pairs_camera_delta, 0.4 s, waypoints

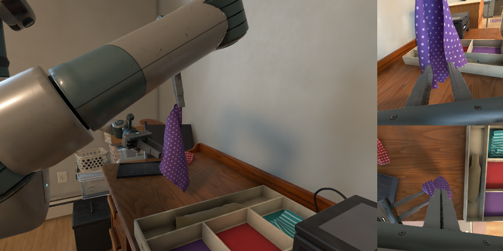R -29 -77 777, 15 96 23, 34 17 -93, 2. L -104 108 842, 77 35 -53, -60 13 -79, 33. Base. Camera 423, 2 -98 -18

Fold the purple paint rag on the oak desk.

R: position x=+0 y=+0 z=+0 rotation rx=+0.0 ry=-0.1 rz=+0.0 grip=-2 | L: position x=+0 y=+0 z=+0 | base forward=+0 left=+0 turn_left=+0.0
